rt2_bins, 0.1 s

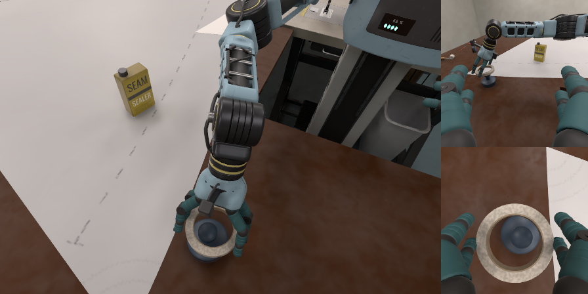R 714 -251 882, 47 4 -88, 6 -100 -1, 99, tips 19 -58 131, 19 57 131, -19 60 130, -19 -60 131. L 436 51 1061, 27 -95 -13, -96 -26 -5, 112, tips 19 66 131, 19 -66 131, -19 -66 131, -19 66 131. Camera 862 -184 1363, -56 -22 -80, -41 91 4

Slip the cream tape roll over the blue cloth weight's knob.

0 128 127 128 128 128 128 28 128 128 128 128 128 128 128 126 128 128 129 128 128 128 128 128 128 128 0 128 128 128 128 128 128 128 128 128 128 128 128
